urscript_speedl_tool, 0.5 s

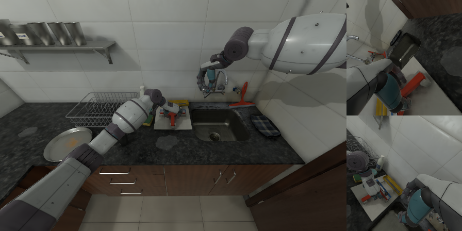R 176 310 581, 0 100 0, -36 0 93, 38, tips 21 29 153, 34 87 154, 9 87 154. L -6 584 638, -1 94 34, -100 0 -1, 47, tips 22 -24 153, 30 -91 155, 6 -92 155. Base. Head 0 42. Camera 645, 0 67 74, 100 0 0

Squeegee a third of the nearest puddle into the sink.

speedl(in_tool([0.000, 0.000, 0.000, 0.00, 0.00, 0.00]), a=5) # right
rq_move(174) # right
set_thumb([0.000, 0.000, 0.000]) # right
set_index([0.000, 0.000, 0.000]) # right
set_middle([0.000, 0.000, 0.000]) # right
speedl(in_tool([0.009, -0.001, 0.017, 0.00, 0.00, 0.00]), a=5) # left
rq_move(154) # left
set_thumb([0.000, 0.000, 0.000]) # left
set_index([0.000, 0.000, 0.000]) # left
set_middle([0.000, 0.000, 0.000]) # left
set_base([0.000, 0.000, 0.000])
set_head([0.00, 0.00])
